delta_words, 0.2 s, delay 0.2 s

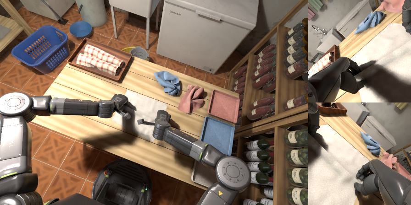R 105 843 232, -1 100 -4, 27 4 96, 14, tips 15 32 125, 21 61 125, 4 61 125, -13 63 122, -28 65 110. L -106 843 312, -2 100 -2, -41 -2 -91, 14, tips 15 -32 124, 21 -61 125, 4 -61 125, -12 -62 122, -27 -63 109. Base. Camera 858, 9 92 38, 100 -9 0

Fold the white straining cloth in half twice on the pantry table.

R down 1 tipaway 0 open 2t500500500i500503500m500501501r500500500l500500500 L left 1 down 2 near 1 tipaway 1 open 20t500509500i499483501m499485500r500490500l500490500 B500500500
